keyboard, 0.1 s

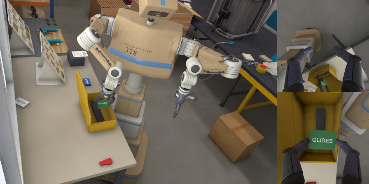R 1 1015 1086, -11 96 25, 92 0 39, 67, tips 0 -43 146, 0 40 146. L 408 904 1000, 0 100 0, -18 0 -98, 59, tips 0 38 146, 0 -37 146. Base. Camera 1942, 13 62 77, 98 -21 0

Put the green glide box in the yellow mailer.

R> f2 s1 x15
